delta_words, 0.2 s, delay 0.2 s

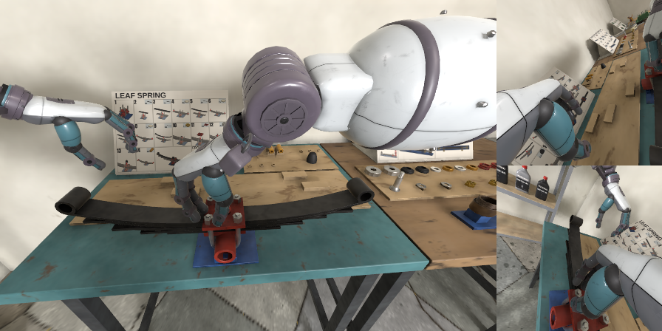R -77 268 267, 1 100 0, -89 1 46, 23, tips 21 37 153, 34 80 155, 9 80 154. L -335 222 426, 19 96 19, -69 26 -68, 57, tips 21 -19 153, 30 -97 155, 6 -96 155. Base. Head -4 31. Camera 392, 0 52 86, 100 0 0

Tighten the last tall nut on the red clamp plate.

R down 1 away 1 ccw 35t501500500i500500500m500500500 L down 1 away 1 tipaway 0 close 1t500500500i500500500m500500500 B500500500
